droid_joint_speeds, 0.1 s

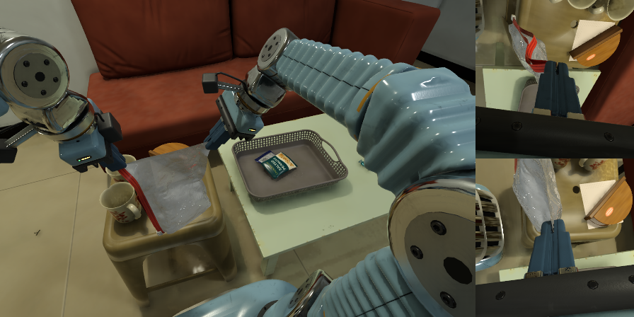R joints 64 -24 59 110 37 71 68, 410 -118 739, 26 54 -80, 95 0 31, 2. L joints -13 1 27 101 -23 74 -48, 405 73 756, 30 -11 -95, 95 2 30, 1. Torso joints 155. Camera 47 -30 1061, 65 -27 -71, -37 -93 0

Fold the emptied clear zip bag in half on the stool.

[0.01, -0.01, 0.03, 0.00, -0.01, -0.01, 0.03, 0.99, 0.01, -0.01, -0.01, 0.02, 0.00, -0.02, -0.01, 1.00, 0.000]
